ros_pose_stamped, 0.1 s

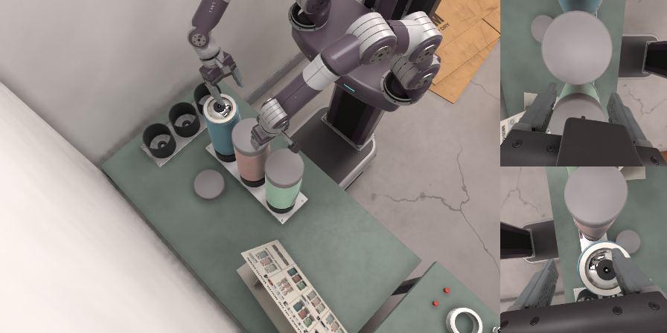R 419 -187 451, 0 42 -91, 100 0 0, 77. L 449 4 445, -3 -17 -98, -98 19 0, 74. Base. Camera 810 362 1574, -22 -27 -94, -71 70 -4
right_pose: {position: {x: 0.4192, y: -0.1872, z: 0.4506}, orientation: {x: -0.690, y: -0.691, z: -0.152, w: 0.154}}
right_gripper: {position: 0.0768}
left_pose: {position: {x: 0.4489, y: 0.0039, z: 0.4449}, orientation: {x: 0.635, y: -0.767, z: 0.057, w: 0.068}}
left_gripper: {position: 0.0739}
base: {forward: 0.0000, left: 0.0000, turn_left: 0.000}

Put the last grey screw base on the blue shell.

right_pose: {position: {x: 0.4207, y: -0.1469, z: 0.4512}, orientation: {x: -0.690, y: -0.691, z: -0.153, w: 0.154}}
left_pose: {position: {x: 0.4411, y: 0.0339, z: 0.4453}, orientation: {x: 0.661, y: -0.738, z: 0.090, w: 0.101}}
left_gripper: {position: 0.0724}
base: {forward: -0.0001, left: 0.0001, turn_left: 0.000}
